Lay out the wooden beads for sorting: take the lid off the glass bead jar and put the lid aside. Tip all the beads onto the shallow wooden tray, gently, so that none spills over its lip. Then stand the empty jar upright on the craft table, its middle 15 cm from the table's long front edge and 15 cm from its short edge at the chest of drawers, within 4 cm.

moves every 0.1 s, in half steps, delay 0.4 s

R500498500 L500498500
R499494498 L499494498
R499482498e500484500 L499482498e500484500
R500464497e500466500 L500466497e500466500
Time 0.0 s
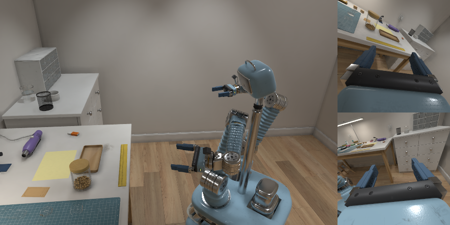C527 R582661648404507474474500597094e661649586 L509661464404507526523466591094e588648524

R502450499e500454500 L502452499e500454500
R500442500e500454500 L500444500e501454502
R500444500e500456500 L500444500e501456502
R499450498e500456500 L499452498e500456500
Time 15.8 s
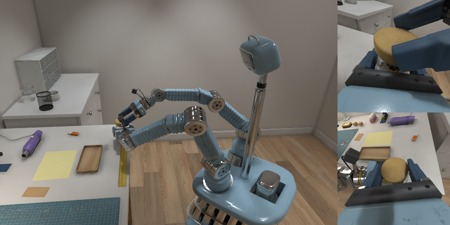C527 R441656534419550470466501594073e566642567 L440673543470524592595500531079e531626478

R504492502
R503486500
R503476500
R504472499
R504474502
R503480500
hold
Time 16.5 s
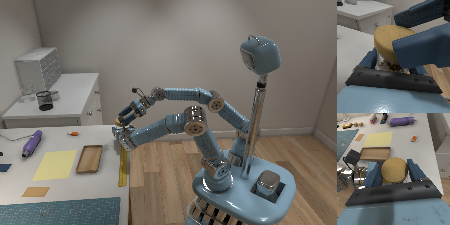C527 R441655534419550470466500594073e566642567 L440673542470524592595500531079e531626478

hold
hold
R501496510
R497496521501502502500 L502496499
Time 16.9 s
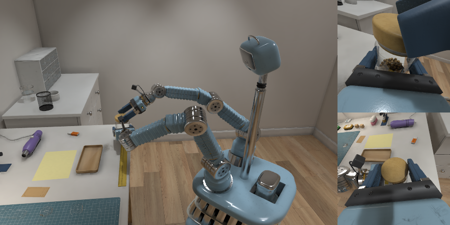C527 R441651534419550470466501594073e565644567 L440673543470524592595500531079e531626478

R491498539500504500500 L497496490498500501500
R487502556500506500500 L492494478497500500500
R482518568500506500500 L482490457492498499500
R482534568500506500500 L471486438487496500500
R485552557500506500500 L461482423480496501500
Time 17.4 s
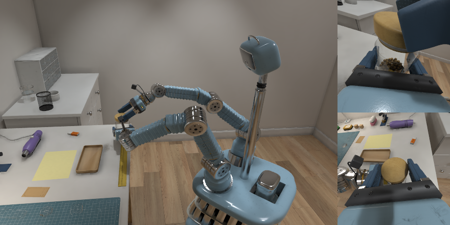C527 R441651536419550471466500594073e564644568 L440673542470524592595500531079e531626478

R491562545 L456480414477494501500
R493568535501504502500 L455480410472492500500
R495568531 L455482407469490500500
R495560522500502500500 L455484410466490500500
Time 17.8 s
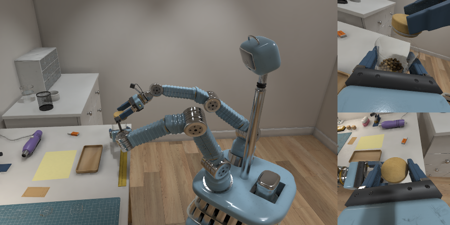C527 R437655548418550474470500595073e562645573 L436672534469529590595501532079e530626477

R500552516 L456488411464490501500
R501540507 L459492414464490501500
R503526503 L461496417464490501500
R503514500 L461498420464490501500
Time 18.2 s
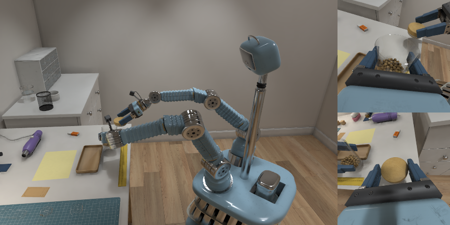C527 R434669556417550477473500596073e563643577 L427669516465546582593508536078e527629475

R503506500 L464500423464490501500
R503502500 L469500432467492502500
L474498441472492500500
L481496459479494500500
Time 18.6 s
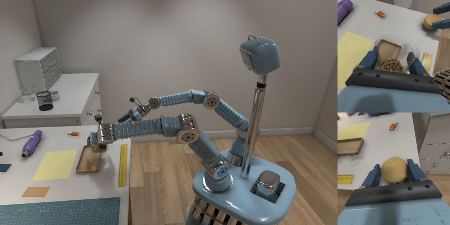C527 R434679558417550477473500596073e562644579 L418669498460564565591517539078e521633474

L489494475486496502500
L497494490
L500494497
hold
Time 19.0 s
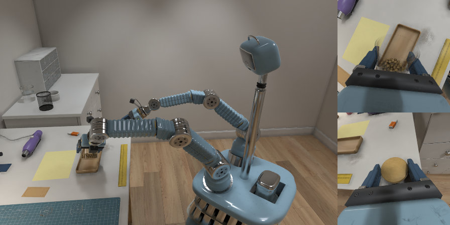C527 R434680558417550477473500596073e562644580 L411670483457577546588526540078e514638474

hold
hold
R503496500500500500521 L503496500494500500500
L503498500489500499500
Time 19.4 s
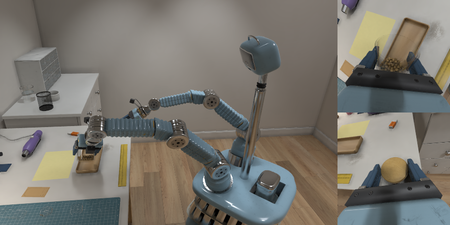C527 R434680558417550477473500596073e562644580 L409670480455580541587529539078e512639474

L504502502479500497500
L503506500471500496500
L503508503465500496500
R504496502 L503508503462500495500
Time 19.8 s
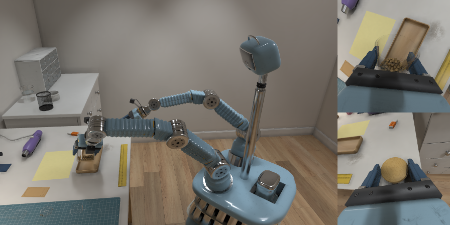C527 R434680558417550477473500596081e562644580 L409670480455580540587529539078e512639474

R508492504 L501508504461502497500
R514486504 L501508504461500497500
R526476506 L501506507461500497500
R540468510 L502502509461500497500
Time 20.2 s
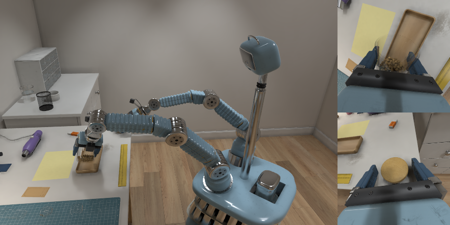C527 R434680558417550477473500596094e562644580 L409672480458587524588533533078e511638478

R551460517502502499500 L504498507465500496500
R557458520502502496500 L504494507468500496500
R560458528502504493500 L501492507472500498500
R562460536502506490500 L501490507475500498500
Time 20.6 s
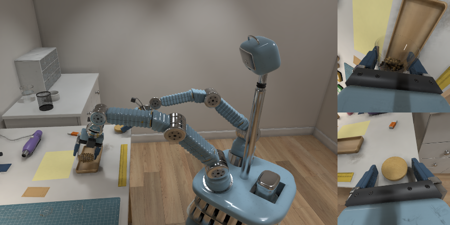C527 R436678559417550477473500596094e565641580 L408675481460592500589539523078e510636484

R566464544502508487500 L504492505479500497500
R568466550503510485500 L503492503482500497500e491508511
R569468554503510482500 L503494503483500499500e492506506
R565470552504510481500 L501494502484500500500
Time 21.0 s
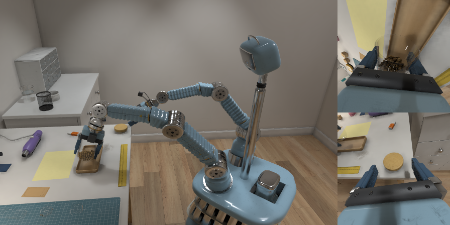C527 R447671563417552478475500597094e575632582 L408675482463590478591540513078e509636490

R563472549504510483500 L503494503487500500500
R555474543503508485500 L503492497489500499500
R540480532502506487500 L505494493492500499500
R525486521504504492500 L504494492492500499500
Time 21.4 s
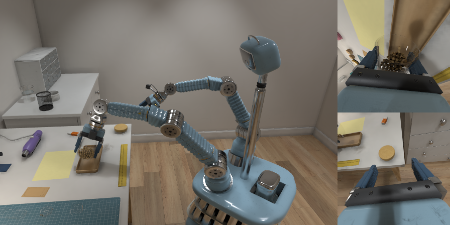C527 R460664573422560484481501598094e586625583 L408675483465587466591540508078e507637492

R513494510 L505494488492500499500
L506494485492500499500
L506494482492500499500
L504492481492500499500
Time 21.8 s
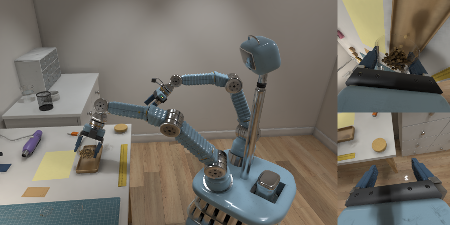C527 R471659582428568489486501599094e593621584 L408674482465584459591540504078e507637494

L504492481489500499500
L506494479489500499500
L506494479492500499500
L505492478492500499500
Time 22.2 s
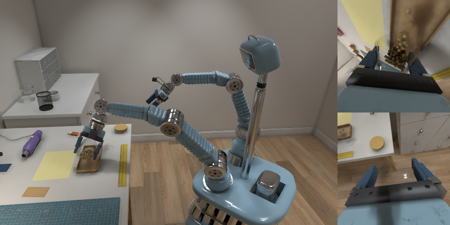C527 R472659583429570491487500599094e594621584 L408674479465582454592540502078e508637494

L505494478492500499500
L506494479492500499500
L506492479492500499500
L506492479492500499500
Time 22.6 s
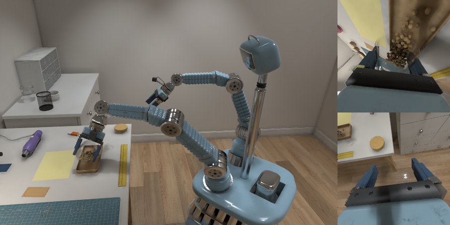C527 R472659583429570491487500599094e594621584 L409674475466579449592539499078e508636493

L505492478492500499500
L505492478492500499500
L504492481490500501500
L504492481490500501500
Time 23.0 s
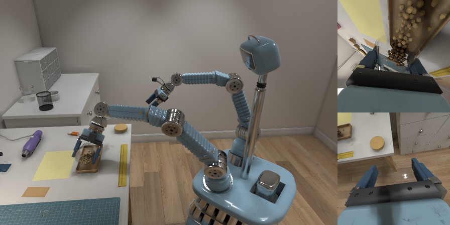C527 R472659583429570491487500599094e594621584 L409674471467576444592538497078e509636493

L506490479492500499500
L506492479492500499500
L506492482492500499500
L506492485492500499500
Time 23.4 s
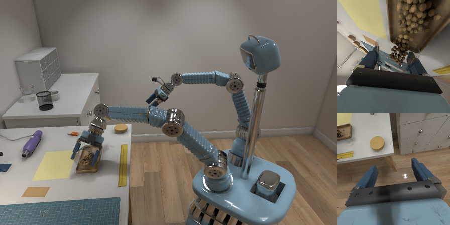C527 R472659583429570491487500599094e594621584 L410674466467573440593537495078e509636492

L504492486492500499500
L502492487490500501500
L502492490489500499500
L505492493490500498500
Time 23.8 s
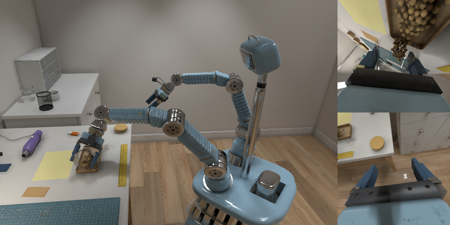C527 R472659583429570491487500599094e594621584 L410673462467569435593537492078e510635491

L505494496490500498500
L503496497492500499500
L501500507493500501500
L501502517
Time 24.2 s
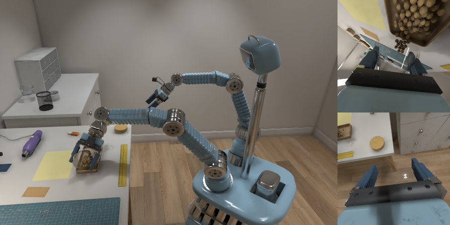C527 R472659583429570491487500599094e594621584 L411672459468565431593535490078e510635492

L500500531497500500500
L500496540
L498494547
L497496549
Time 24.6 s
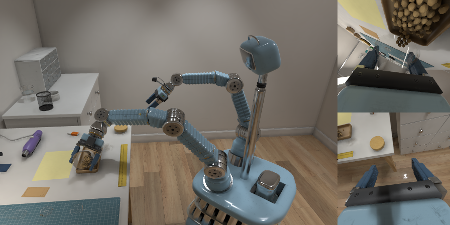C527 R472659583429570491487500599094e594621584 L411673459468561427593534488078e509635492

L496496554
L496494554
L497494552
L497494549
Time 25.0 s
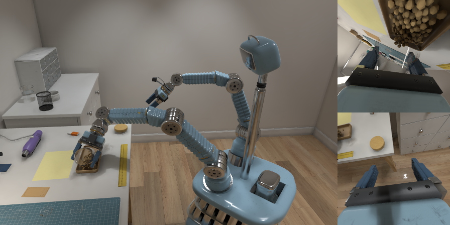C527 R472659583429570491487500599094e594621584 L410673466468560426593534487078e508636495

L499496548
L498496547
L498494544
L498494541
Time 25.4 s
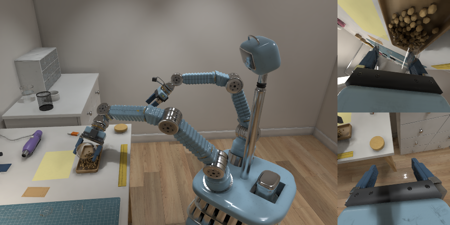C527 R472659583429570491487500599094e594621584 L409673477468560426593534487078e505638500

L499490535
L499486530
L500476516
L503470503
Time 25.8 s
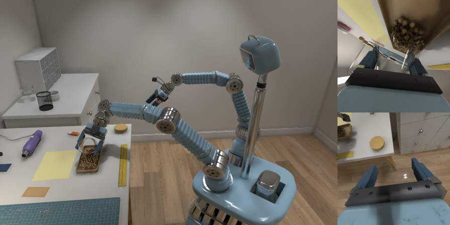C527 R472659583429570491487500599094e594621584 L408673486468560427593534487078e503640505

L505472496
L505480496
hold
L503492500
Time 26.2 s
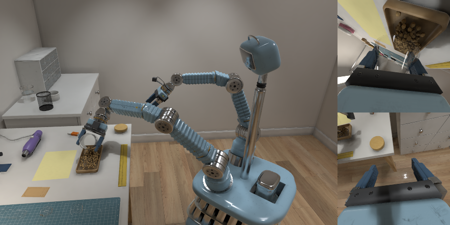C527 R472659583429570491487500599094e594621584 L407671492468560426593533487078e501642509

hold
hold
hold
L501496502504498502500
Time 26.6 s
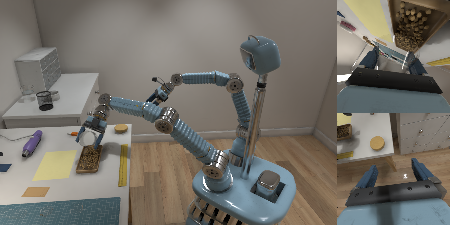C527 R472659583429570491487500599094e594621584 L407668492468560427593534487078e501642509

L501496502510498505500
L503496503518496509500
R504496499 L504496505524496513500
L502496506530494514500
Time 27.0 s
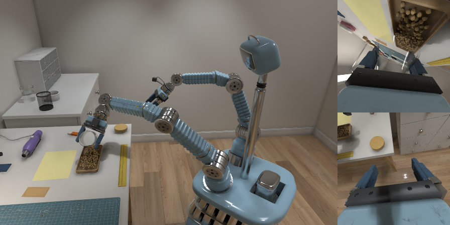C527 R472659583429570491487500599094e594621584 L407668492468560426593534487078e501642509

L502496509534494516500
L502496514535494517500
L503494519535494517500
L502494524534494516500
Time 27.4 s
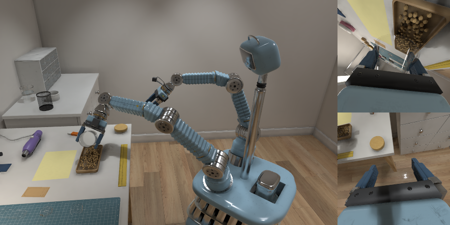C527 R472659583429570491487500599094e594621584 L407668492467566433592540494078e502641507

L502496527537494516500
L503498531537494516500
L503496534535494517500
L502494540535494517500
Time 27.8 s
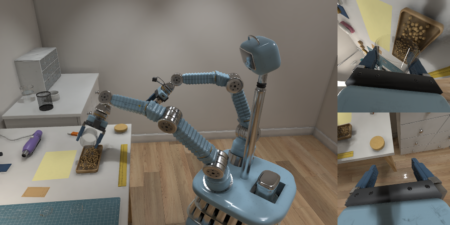C527 R472659583429570491487500599094e594621584 L407668495461577449586550509078e505637502

L504494541535494517500
L504494541535494517500
L505492543534494516500
L505492546536494514500
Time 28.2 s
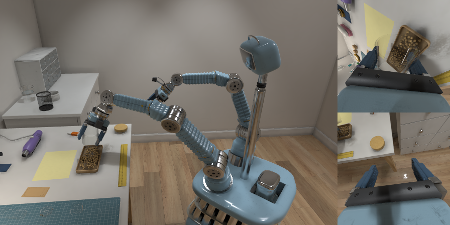C527 R472659583429570491487500599094e594621584 L407669501454582467579555526078e510634498

L503490547535494517500
L503492547535494517500
L505494546535494517500
L505498546535494517500
